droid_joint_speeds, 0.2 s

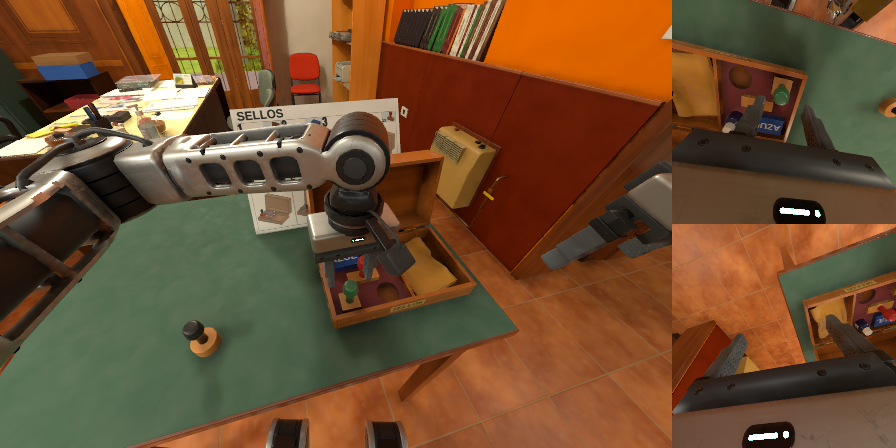R joints 101 90 -76 133 -79 98 -146, 314 -330 201, 20 4 -98, -18 98 0, 110. L joints 86 13 -81 109 89 -98 111, 333 -16 118, 0 0 -100, -26 96 0, 52. Torso joints 327. Base. Camera 123 2 425, 73 1 -68, 2 -100 0

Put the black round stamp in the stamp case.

[0.00, 0.00, 0.00, 0.00, 0.00, 0.00, 0.00, 0.00, 0.00, 0.14, 0.04, 0.13, 0.06, -0.03, -0.01, 0.53, 0.000, 0.000, 0.000, 0.00]
